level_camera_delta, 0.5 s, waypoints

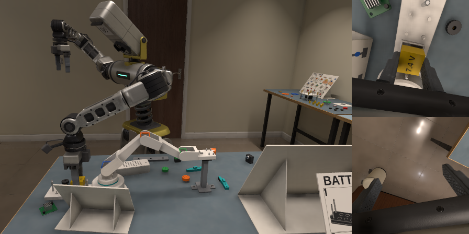R -582 131 1244, 0 100 0, 71 0 -70, 110. L -325 460 726, 0 100 0, -14 0 99, 37. Base. Camera 513, 1 28 96, 100 -4 0

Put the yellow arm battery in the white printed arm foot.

R500501500500500500500 L500502500500500500463 B500500500
